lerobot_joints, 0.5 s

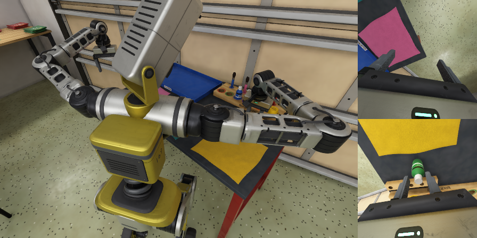R joints 86 88 -83 122 85 -88 57, 354 -388 96, 12 -6 -99, 40 92 0, 42. L joints 113 68 -93 93 -80 108 -132, 426 384 222, 0 0 -100, -36 93 0, 110. Torso joints 255. Base. Camera -349 -238 648, 72 22 -66, 27 -96 -3
{"right_j1.pos": 86.2, "right_j2.pos": 88.4, "right_j3.pos": -83.3, "right_j4.pos": 122.1, "right_j5.pos": 84.8, "right_j6.pos": -88.5, "right_j7.pos": 57.4, "right_grip.pos": 38, "left_j1.pos": 112.9, "left_j2.pos": 67.5, "left_j3.pos": -92.8, "left_j4.pos": 92.7, "left_j5.pos": -80.0, "left_j6.pos": 107.7, "left_j7.pos": -132.1, "left_grip.pos": 100, "t1.pos": 255.1, "forward.pos": 0.0, "left.pos": 0.0, "turn_left.pos": 0.0}

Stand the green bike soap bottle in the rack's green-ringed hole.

{"right_j1.pos": 86.2, "right_j2.pos": 88.2, "right_j3.pos": -83.1, "right_j4.pos": 122.1, "right_j5.pos": 84.9, "right_j6.pos": -88.6, "right_j7.pos": 57.6, "right_grip.pos": 33, "left_j1.pos": 112.9, "left_j2.pos": 67.5, "left_j3.pos": -92.8, "left_j4.pos": 92.7, "left_j5.pos": -80.0, "left_j6.pos": 107.7, "left_j7.pos": -132.1, "left_grip.pos": 100, "t1.pos": 255.1, "forward.pos": 0.1, "left.pos": 0.0, "turn_left.pos": 0.0}
